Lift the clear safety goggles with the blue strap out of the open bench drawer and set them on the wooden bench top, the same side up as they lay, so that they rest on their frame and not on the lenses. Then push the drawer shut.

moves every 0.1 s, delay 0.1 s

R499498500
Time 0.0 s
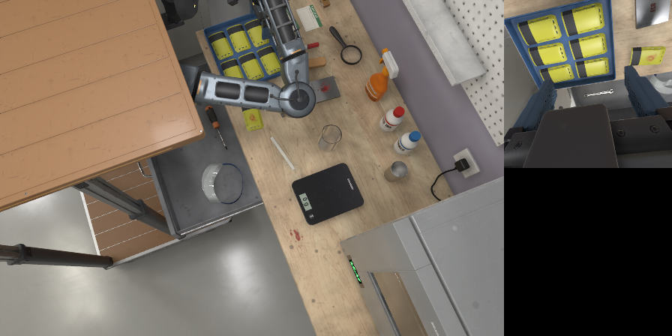C574 R508772454500600500536500407094e532749376

R499496500
R499489499e500491500
R499481499e500483500
R499474500e500477501
R499473500e500477501
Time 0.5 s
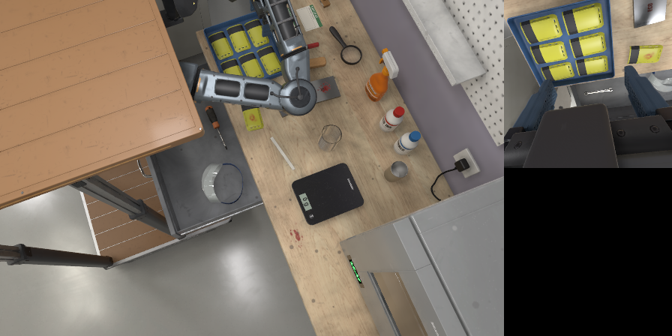C574 R508767454500600500536500407094e532745376

R499475499e500477500
R498478499e500479500
R498484500e499484499
R499491500e499491499
hold
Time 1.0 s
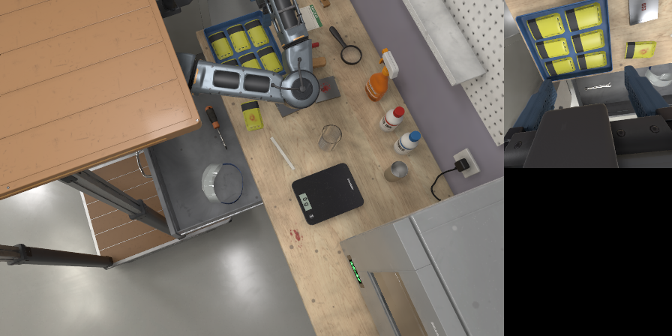C574 R508756455500600500536500407094e532734376

hold
hold
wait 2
R499499499
R501500498501501500500
R503501497502501500500
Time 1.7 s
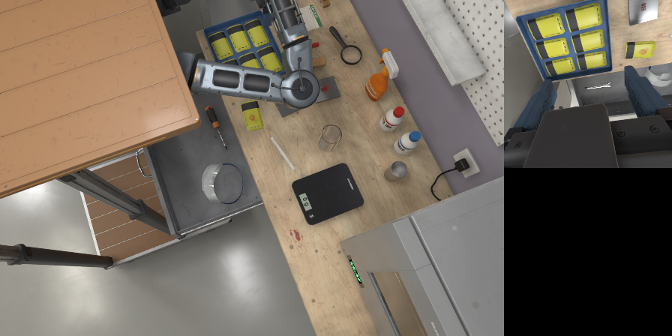C574 R508756454500600500536500407094e532733376

R506503495503502501500
R508505494504502501500e495518487
R510506492505503501500e493523485
R511507491506504501500e491524481
R513508489507505501500e488528478
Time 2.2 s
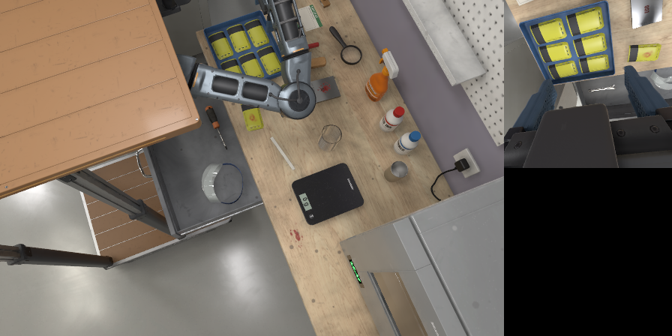C574 R512759452498600506533506406094e530740370

R515510487508506501500e485531476
R517511484509507501500e481534475
R518511482510507500500e477536475
R520512480510508500500e474538476
R521512478510510499500e471539477
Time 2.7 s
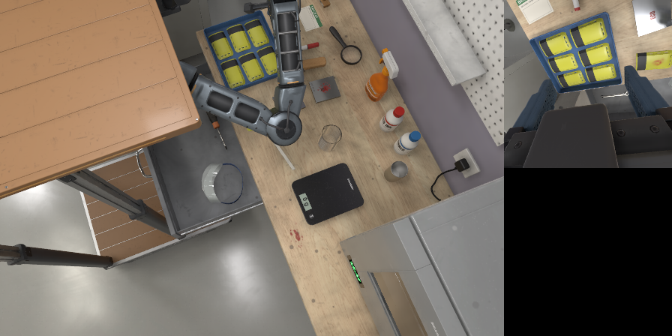C574 R521765445498598522522522405094e521757357

R521512476510511498500e467539479
R521513472511512498500e462541481
R520514469510513497500e459541484
R519514466510514497500e457540488
R519513464509515496500e455538493
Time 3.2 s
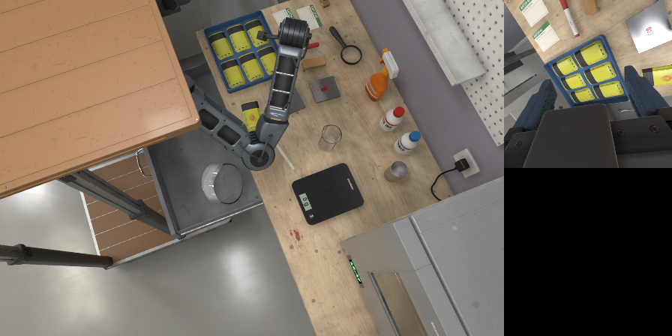C574 R533773431507591540503540409094e502779346

R518514462508516496500e455537498
R516515459508517495500e453536504
R515515457507517494500e454534508
R515515454505517494500e456530513
R514517452503518493500e459527518
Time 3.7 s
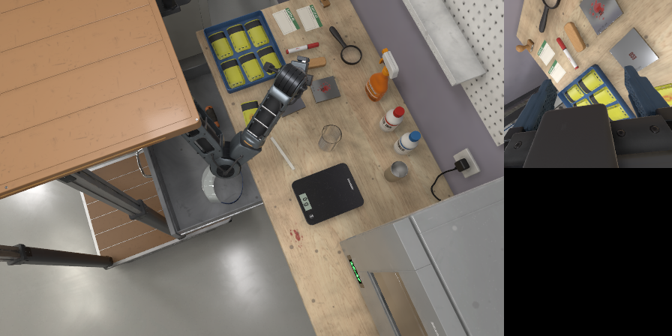C574 R543781409527582550481556419094e477799346

R512518449500518493500e462525522
R510520446498518493500e466522525
R507522443496519494500e469519528
R502524443493518495500e472516529
R497525444491517497500e476513529
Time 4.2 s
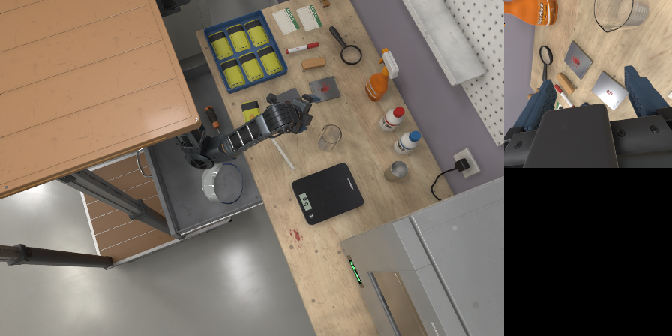C574 R549792381552577537462560429094e456812358

R492526445490515499500e479510529
R487527448490514501500e482509529
R483526453490513502500
R481524460491511503500
R480521466492509504500
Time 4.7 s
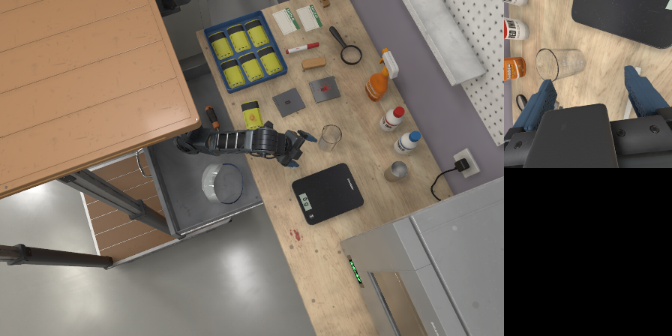C574 R545807353560580509444549433094e445818373

R481518472493507504500
R483515478494506504500
R485512484495505504500
R489507489497503503500
R494503494498502501500
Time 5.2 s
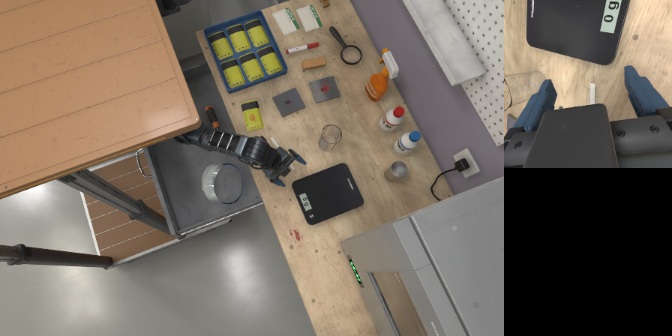C574 R536817339554584492433537436094e441819383

hold
hold
hold
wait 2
R498497500
hold
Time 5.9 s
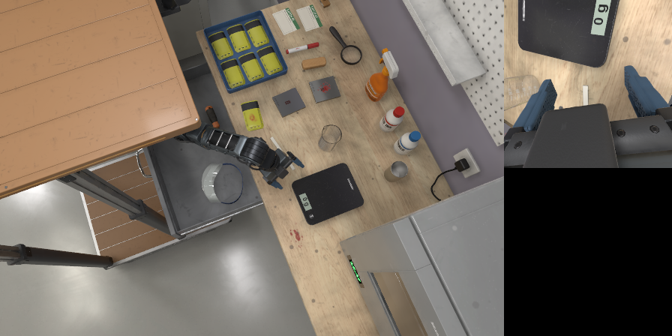C574 R534818337553584489432535436094e440819384

R498497499
hold
hold
R484502500499502501491
R467505500499505503500
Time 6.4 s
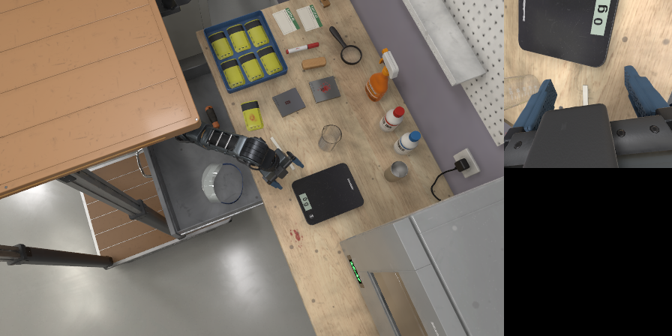C574 R534818337553584489432535436094e440819384

R455508500499507504500
R449511499498507504500e486496551
R447514500498508504493e486492556
R447515501498509505500e486489554
R447517502497509505500e485486551
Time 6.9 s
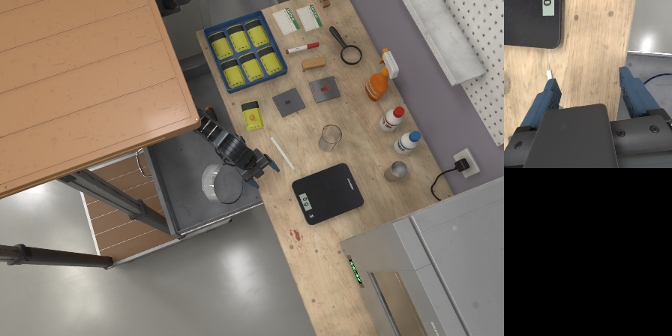C574 R511823337547587481423529444080e433817407

R447519502497509505500e485484551
R448521503496512507500e486480549
R448523503495515508500e487477549
R449524504495516509500e488475546
R451525504495516509500e492475540
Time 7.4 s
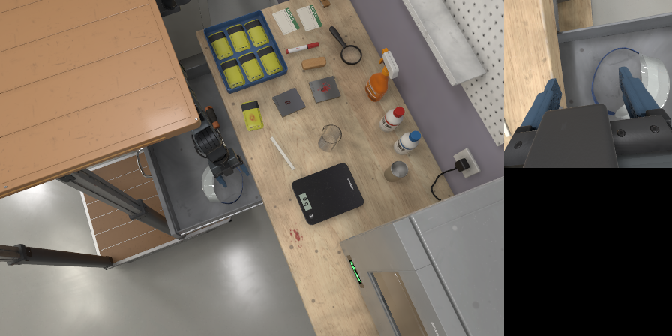C574 R484834338532589468410517460080e425808434

R453527503495515508500e495476536
R457527503495514507500e499479530
R466522504496512506500
R476515503497508505500
R488507501499504503500
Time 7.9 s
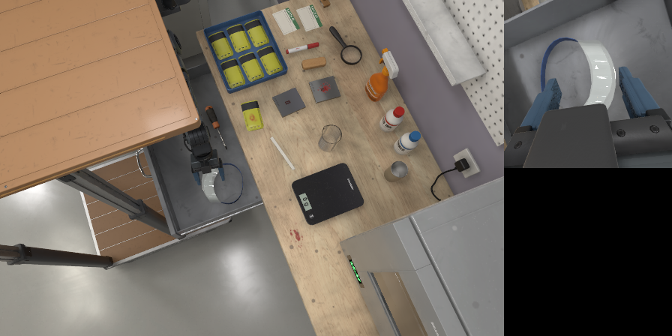C574 R461848340510589455401502483080e423797451

R496502501
hold
R499499499
R499501498
R500511494500499500500
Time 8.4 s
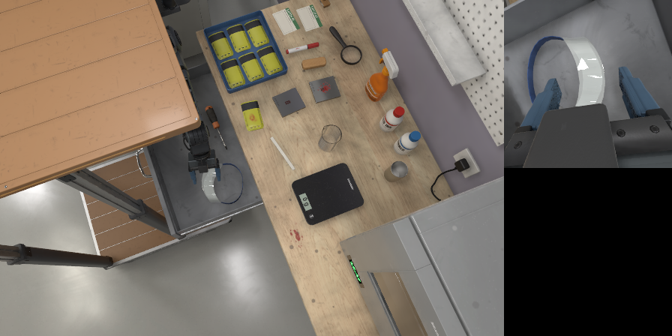C574 R458850341506588454401500487080e424795452

R500522490500498500500
R500527488
R501527488500499499491
R501525490e504508490
R500521491
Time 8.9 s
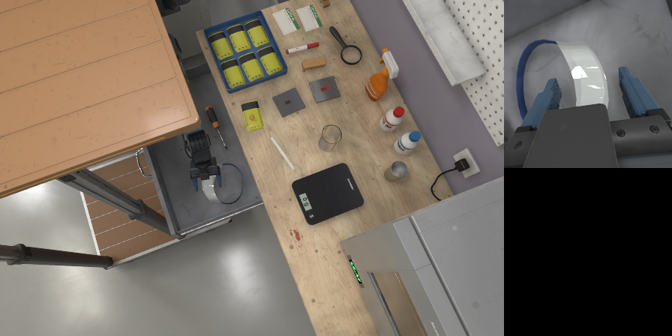C574 R459862336507588454401500485080e423799447

R500512494
hold
R499499500500500500491
hold
R499498500500500500491
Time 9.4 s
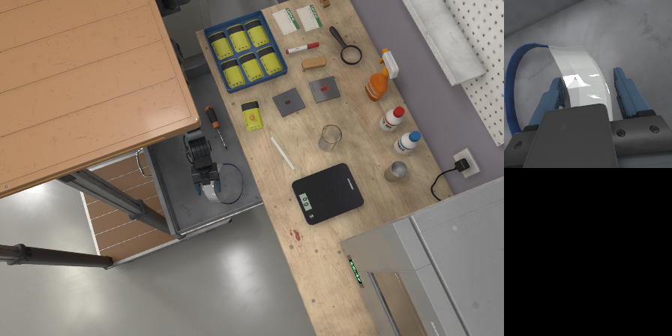C574 R459868334507588454401500485064e424801444

R500498499
R500499499500500500491
hold
R499499500500500500491
hold
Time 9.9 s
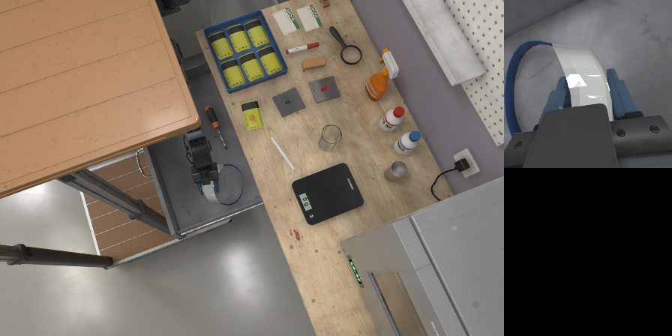C574 R459868334507588453401500485050e424801445

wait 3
R499500499
hold
hold
R500489497
R501476495
R502462493
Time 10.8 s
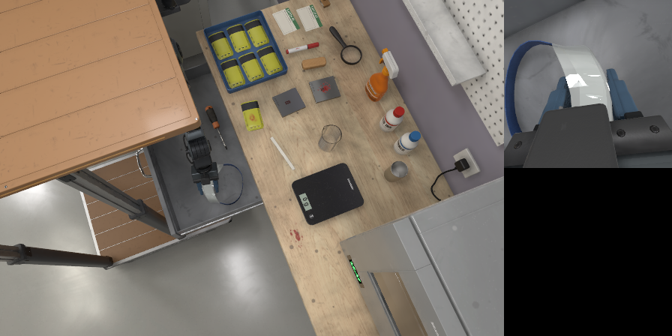C574 R459866334507588453401500485049e424801445

R502453491e505505493
R505450485e509511484
R508451478e511518471
R512457471e512523458
R516461465e514525446
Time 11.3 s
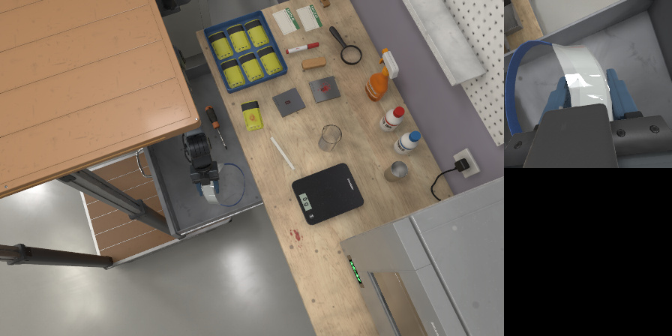C574 R462843327507588453401500485049e427806438

R520466462
R524471461
R528476461
R531480462
R535485463
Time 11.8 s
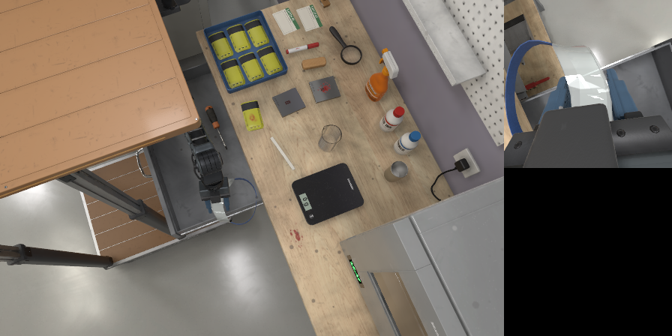C574 R474826308507588454401500485049e434818405

R538489465
R540492467
R542494469
R543497471
R544498472
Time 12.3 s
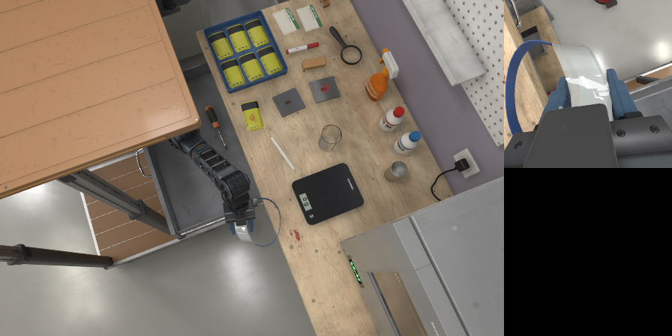C574 R495822289506588454401499485049e440818373

R544499472e516487455
R545499471e517484456
R543500471
R543499472
R543499471
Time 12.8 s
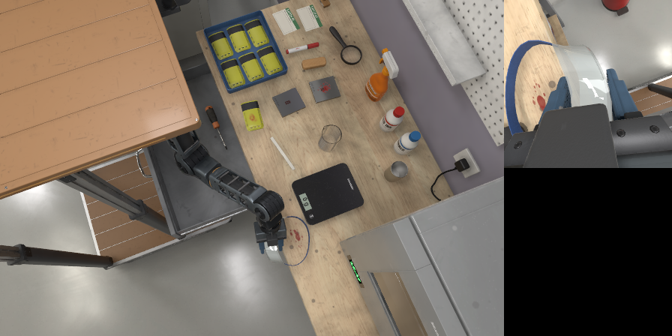C574 R519822274506588454401499485049e451810349

R543500472
R540507474
R535513477
R524514484e514485486
R515512490
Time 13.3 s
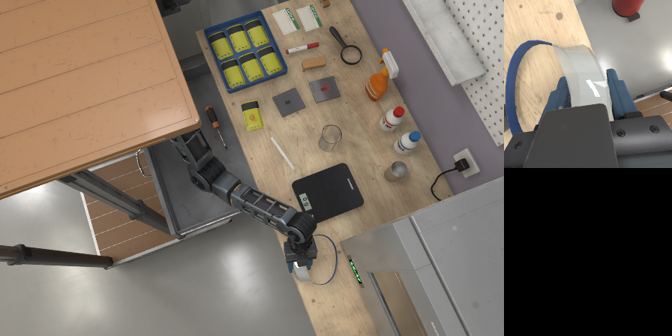C574 R541825259506588454401499485049e465798334

R506510495
R501507499
R499503501
hold
hold
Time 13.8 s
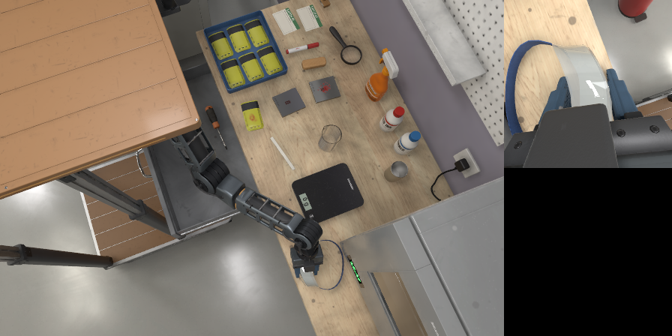C574 R546830256508588454401501485049e467795332

R499498500500500500500
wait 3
R498498501500500500526
hold
hold
R499498500
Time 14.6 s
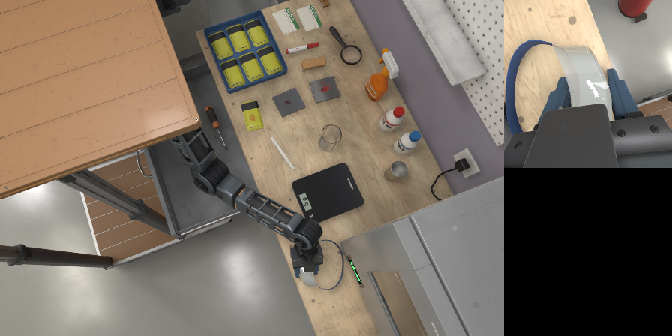C574 R546829256508588454401501485055e467795332

hold
hold
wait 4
R498498501500500501500
R498497501
hold
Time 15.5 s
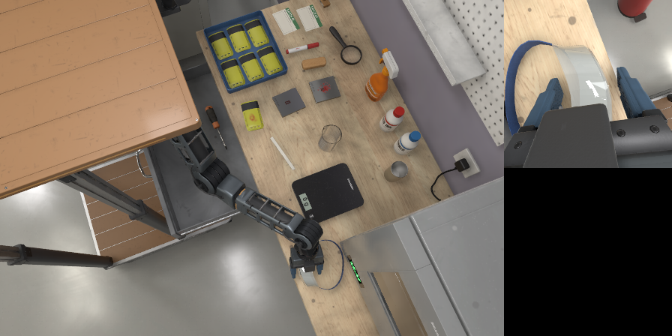C574 R546829256507588454401500485075e468795332

hold
hold
R498489505
R497478509
R495464513
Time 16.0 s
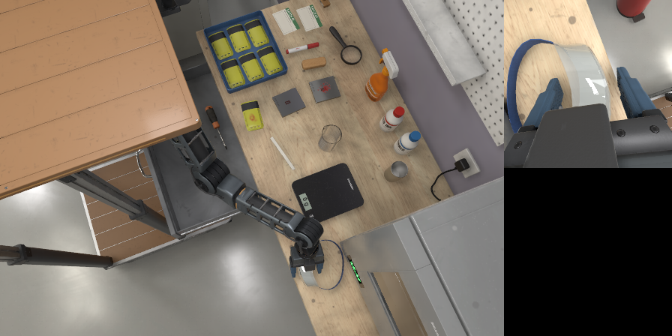C574 R545826258507588454401500485075e468795332

R493457515500499500491
R485463520501493501500
R475476523503486503500e480510504
R466490520503483504500e473515507
R463500515503482504491
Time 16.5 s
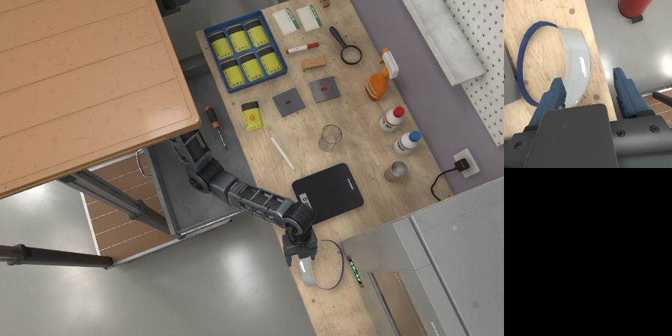C574 R538810267511589457404498471066e463798333

R460508512504482504500
R459511507504482504491
R456516504504482505500
R452520502504483506491
R451523500505483506500
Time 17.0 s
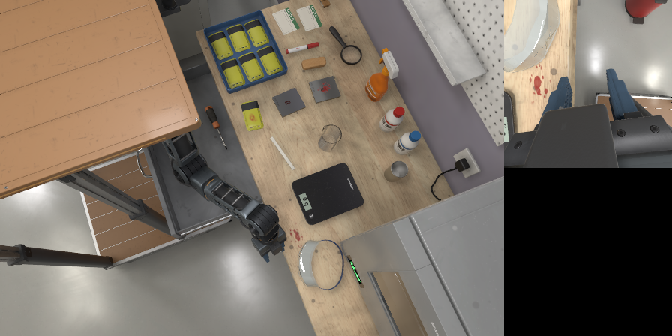C574 R516817272517593467419494441044e449806341

R451524498505483506491
R452525497504483506500e478507513
R451526497504483507491e480506512
R452526495504484507500e484505510
R455526494504483506492e486504507
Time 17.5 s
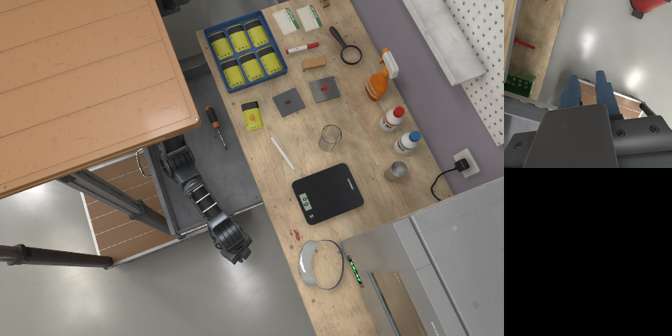C574 R490831270514597480443491418022e437811349

R454527494504483506500
R453528495504483507493
R453527495504483507500
R452526494504483506497
R452526494504483506500
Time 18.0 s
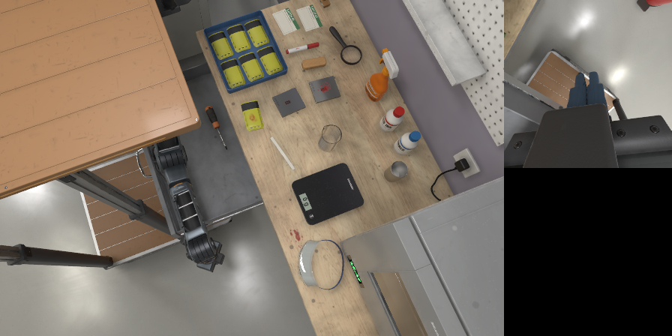C574 R466846267507599491472493404001e430813353

R453526495504483507500
R452525496503483507500
R451522497503483507500e486498499
R457516500504485508500
R463509503505487511500
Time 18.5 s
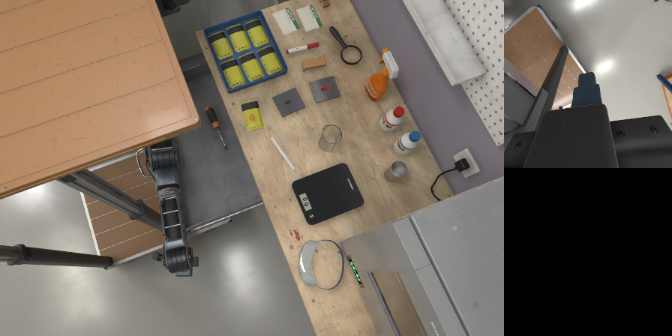C574 R440860265496600499504499400000e424813353

R471503507505487512500
R472499509505488513500
R474496511505488513500
R476494514505488513500
R478493517505488513500
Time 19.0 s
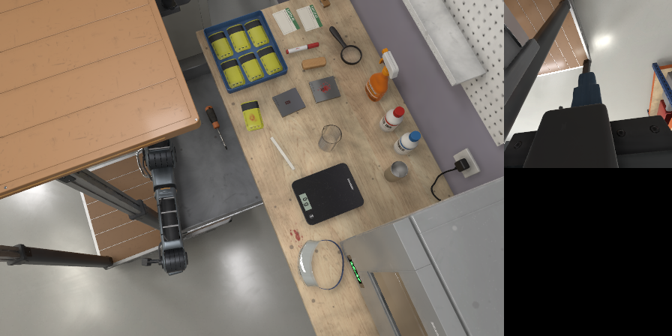C574 R425861269474596505526512404000e422813353

R481493521505488513500
R483493528503492509500e516510529
R484494535502497505500e521511538
R488496534501499502500
R493498526
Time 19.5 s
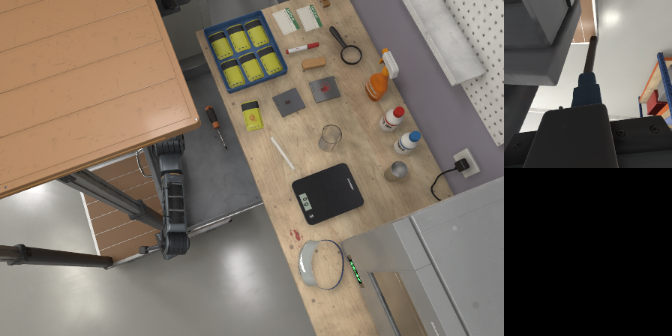C574 R416858284458591505537522410000e427817367

R496499514
R498500505
hold
hold
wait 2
R500499499
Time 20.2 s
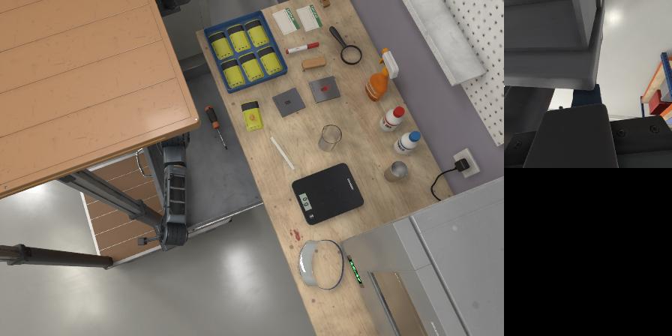C574 R414858289458591505537523410000e431818374

R500500499
hold
hold
hold
R505499502
R511499505
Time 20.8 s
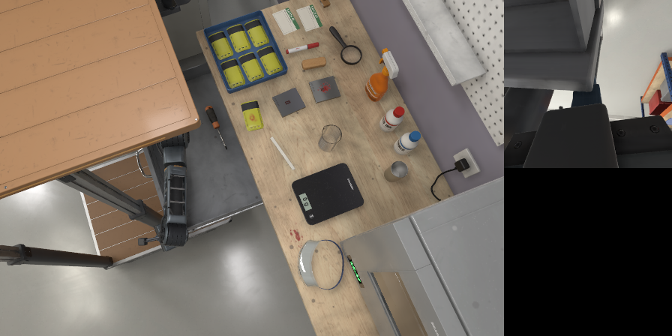C574 R415858289458591505537523410000e431818374

R516499507500500499500
R520500507500500496500
R529501511500499492500
R536502515499499489500
R543503518499499487500
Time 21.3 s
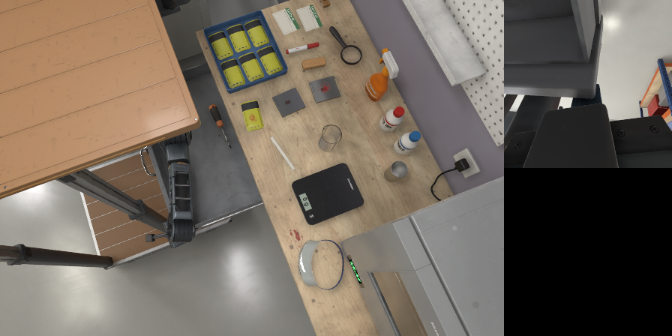C574 R424859292463593505538520410000e433819377

R548503519499499485500
R550504519499500484500
R550504520499500484500
R550504520499499484500
R549504520500499484500e512499520
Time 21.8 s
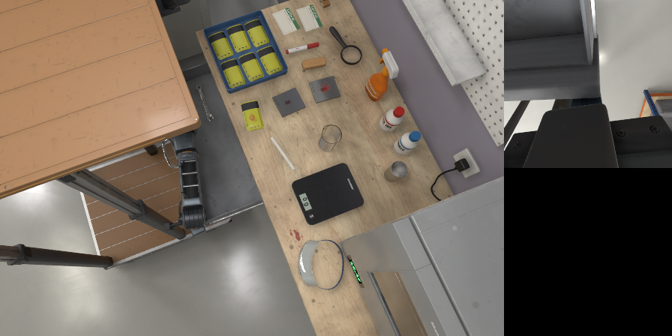C574 R449861302489599503542507410000e438819387

R542504517502500484500e510499514
R534504514505501483500e506499507
R528504511507501482500
R526505511508501482500
R526506511508501482500
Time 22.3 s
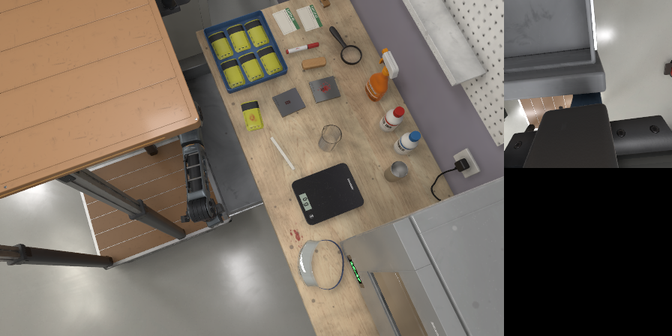C574 R470863310520598509543500409000e442819392

R526506511507501482500
R526505510507501482500
R526504510508501483500e495501499
R526504510508501482500e493501498
R525504509507502482500
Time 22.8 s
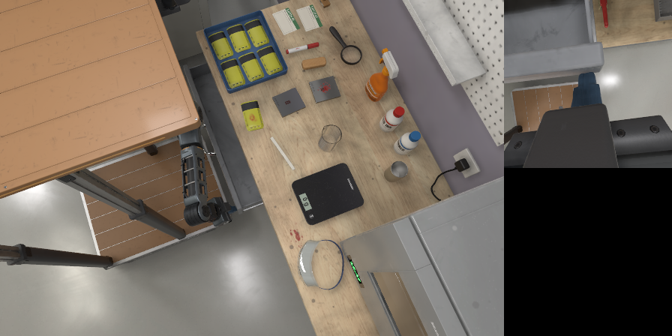C574 R484866316550584521540499409000e441819392

R525504509507502482500
R525503509508501483500
R526503510508501483500
R525503510507501483500
R525502510507502483500
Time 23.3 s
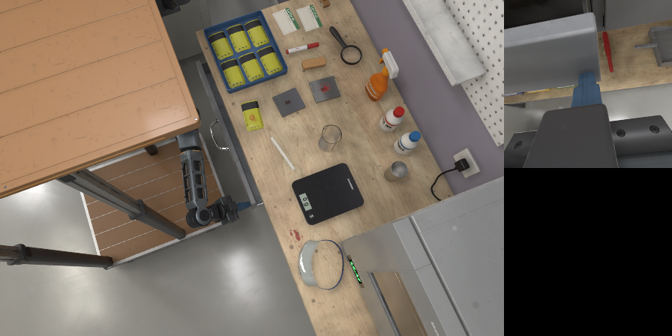C574 R498868321575559530538500407000e440819391

R526502510506501485500
R530501511503500492500
R532499511
R528499510500500500500
R519499507
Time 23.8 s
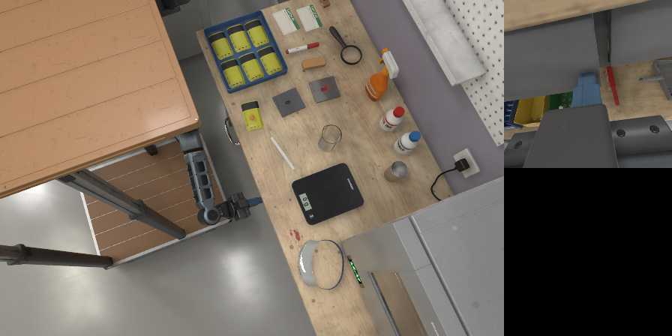C574 R513869327585540534537500407000e440819390

R511499504e505500503
R507499503e505500503
R505499502e502500502
R504499502e500499501
R503499502
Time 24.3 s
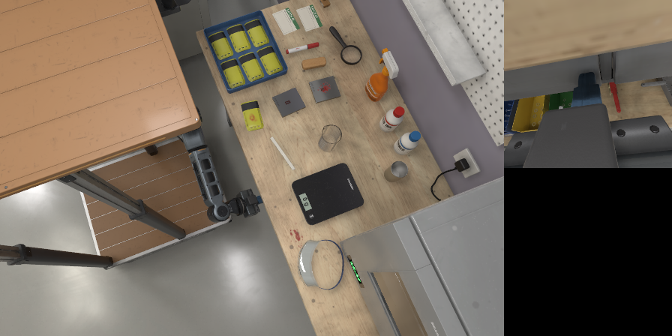C574 R520870330585540533537500407000e441819391

hold
hold
R495498499500500500540
R485497495500500500540
R473496489500500500540
R465495486500500500540
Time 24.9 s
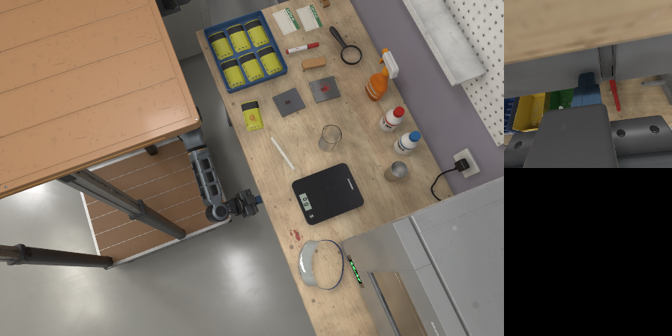C574 R518869329585540533536500407000e441819391

R463495486500500500540
R465495487500500500540
R472495489500500500540
R480496492500500499540
R490498496500500499540
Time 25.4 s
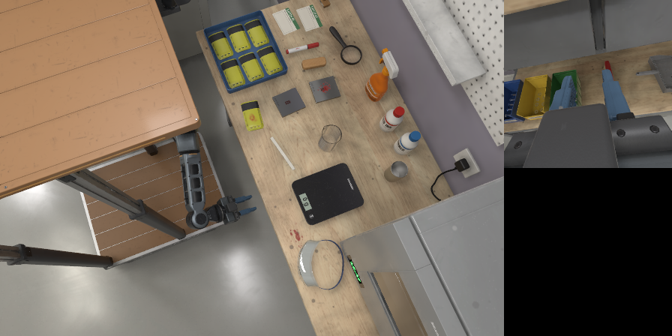C574 R500867322585540533536500407043e439819388

R496499498500500500540
R499499500500499500533
hold
hold
R500498500
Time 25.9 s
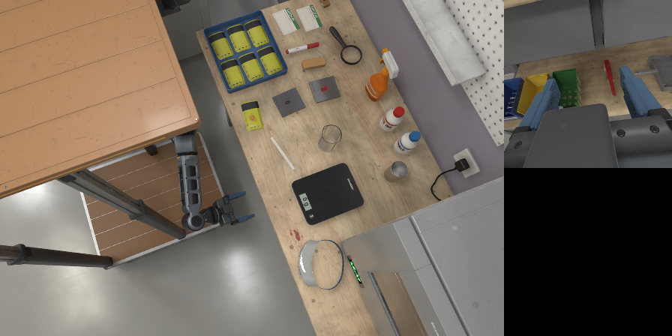C574 R498867321585540533536499407088e438819387

hold
hold
hold
hold
hold
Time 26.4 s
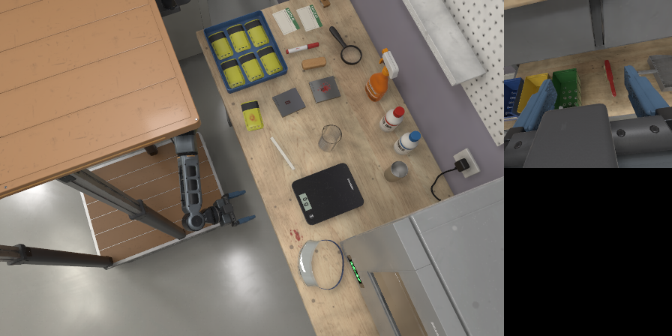C574 R498867321585540533537499407094e438819387

hold
hold
hold
hold
hold
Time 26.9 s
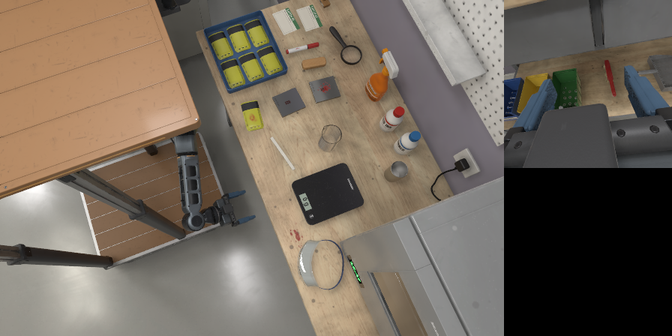C574 R498867321585540533537499407094e438819387

done
